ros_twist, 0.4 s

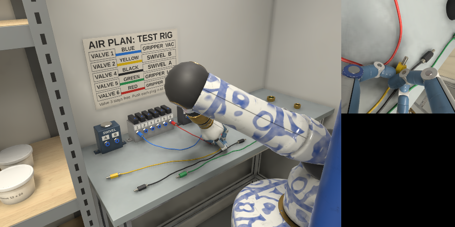R 481 -15 9, 11 -57 -82, -78 -56 29, 5, tips 0 -13 132, -6 -4 119, 0 12 129. Base. Camera -224 462 532, 85 -32 -41, -37 -93 -5

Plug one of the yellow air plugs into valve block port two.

twist: {linear: {x: -0.001, y: 0.013, z: 0.068}, angular: {x: 0.00, y: 0.00, z: 0.00}}
gripper: {position: 0.000}
thumb: {thumb_x: 0.000, thumb_y: -0.008, thumb_z: 0.008}
index: {index_x: 0.007, index_y: 0.004, index_z: 0.007}
middle: {middle_x: -0.011, middle_y: 0.008, middle_z: 0.013}
cmd_vel: {linear: {x: 0.000, y: 0.000}, angular: {z: 0.000}}
